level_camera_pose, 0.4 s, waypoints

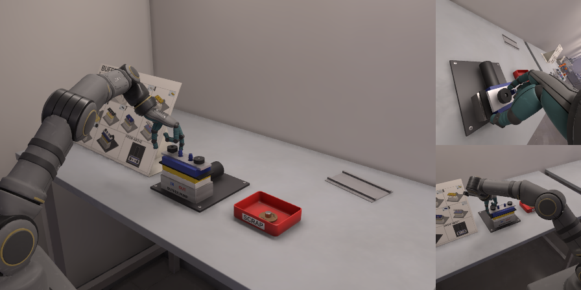R -139 478 1142, 0 100 -1, 98 0 -18, 40, tips 13 3 104, 13 75 105, 5 37 62. Base. Camera 1459, 0 38 92, 100 0 0
R465619535500600499598500482040t500500500i500500500m500500500 B500500500

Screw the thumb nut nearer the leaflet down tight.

R458619533500600499598500482041
